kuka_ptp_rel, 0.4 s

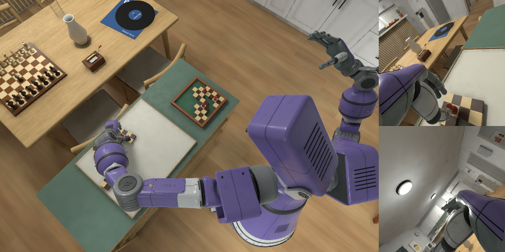R joints 39 42 17 120 -74 50 -120, 414 -199 546, 0 99 16, 97 -4 24, 96, tips 15 -12 123, 21 106 124, 4 106 125, -13 107 122. L joints 99 85 -117 69 121 -25 -27, 411 609 81, 0 0 -100, -99 -11 0, 29, tips 15 -25 124, 23 -69 126, 6 -69 125, -10 -40 66. Torso joints 516. Base. Camera 5 338 1134, 34 -8 -94, -18 -98 2

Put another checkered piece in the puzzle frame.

R: PTP_REL {A1 0.08, A2 -0.01, A3 -0.13, A4 -0.02, A5 -0.08, A6 -0.04, A7 0.03}
L: PTP_REL {A1 -1.60, A2 -0.98, A3 0.15, A4 -1.70, A5 3.81, A6 0.51, A7 -3.40}
